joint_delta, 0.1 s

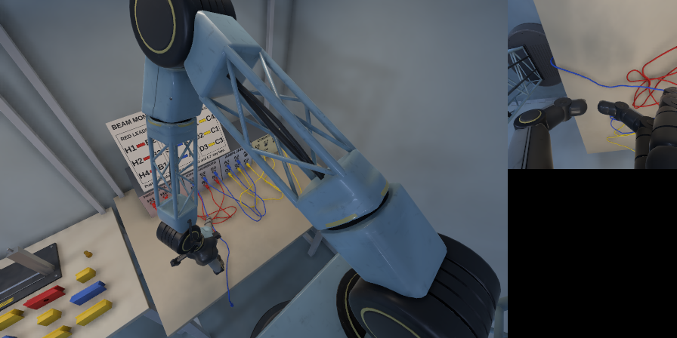R joints -4 57 22 128 91 -34 -61, 478 118 137, 2 -27 -96, 98 -19 8, 16, tips 0 -20 158, 30 122 160, 0 19 160, -30 125 157. Torso joints 817. Camera 142 217 952, 51 -42 -75, -64 -77 0

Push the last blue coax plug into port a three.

R530511514478597509581499t500499499i500503497m500500500r500500500
